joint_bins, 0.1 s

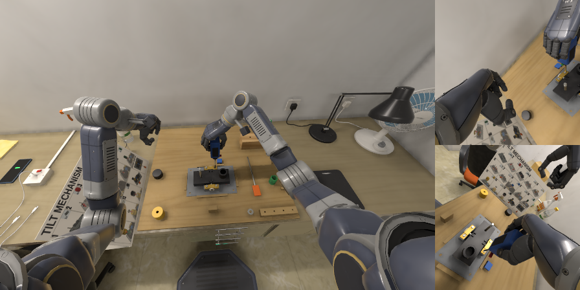R joints 9 54 -36 62 65 -94 -67, 539 -26 233, 1 0 -100, -13 99 -1, 35, tips 19 21 124, 20 72 125, 4 71 126, -13 70 121, -28 68 109. L joints 25 42 -24 104 27 -104 -1, 525 200 325, 0 0 -100, -96 28 0, 11, tips 18 -29 107, 17 -65 108, 7 -44 74, -10 -40 66, -22 -39 59. Torso joints 673. Base. Head -4 50. Camera 111 -5 759, 64 -5 -77, -7 -100 0

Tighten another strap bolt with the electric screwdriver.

127 130 128 125 130 126 123 55 128 128 128 128 128 128 128 128 128 128 128 128 128 128 128 128 128 128 128 128 128 128 28 128 128 128 128 128 128 128 128 128 128 128 128 128 128 128 128 128 128 128 128 128
